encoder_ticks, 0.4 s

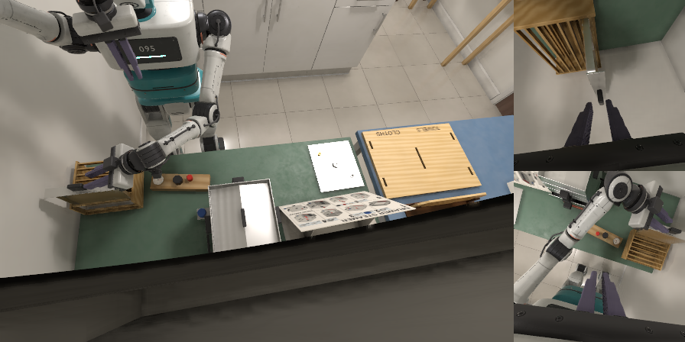R joints 145 18 -91 93 -40 98 -108, 302 -20 501, 8 4 -100, 15 -99 -3, 12. L joints 58 -14 -28 66 65 -80 135, 522 -222 301, -2 -87 -50, 100 -3 1, 28. Torso joints 372. Base. Camera 868 191 1056, -37 14 -92, 17 98 8
3698,2248,1016,3106,1588,3167,815,12,2702,1889,1730,2797,2784,1136,3583,28,372,0,0,2048

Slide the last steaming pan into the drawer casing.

3697,2249,1015,3109,1588,3165,816,12,2721,1881,1709,2758,2797,1170,3580,28,373,0,0,2048
